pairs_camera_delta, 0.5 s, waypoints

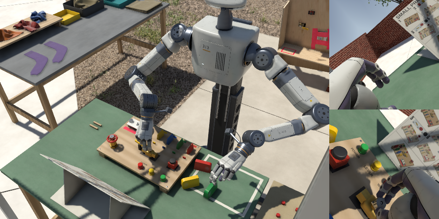R -75 177 1439, 3 75 66, -20 65 -74, 13, tips 14 33 124, 24 62 125, 5 60 125, -10 41 57, -22 41 52. L 213 284 1203, -35 88 32, 66 -1 75, 41, tips 15 -19 124, 24 -75 126, 7 -74 125, -10 -40 66, -22 -39 60. Base. Camera 2013, -3 -76 -65

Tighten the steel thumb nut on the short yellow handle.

R: position x=+2 y=+2 z=-1 rotation rx=+1.5 ry=+43.1 rz=+37.7 grip=-13 thumb thumb_x=+4 thumb_y=+14 thumb_z=-4 index index_x=-2 index_y=-8 index_z=-2 middle middle_x=+0 middle_y=-6 middle_z=-3 ring ring_x=+0 ring_y=+1 ring_z=-1 little little_x=+0 little_y=+1 little_z=-1 | L: position x=+0 y=+1 z=+0 thumb thumb_x=+0 thumb_y=+0 thumb_z=+0 ring ring_x=+0 ring_y=+0 ring_z=+0 little little_x=+0 little_y=+0 little_z=+0 | base forward=+0 left=+0 turn_left=+0.0
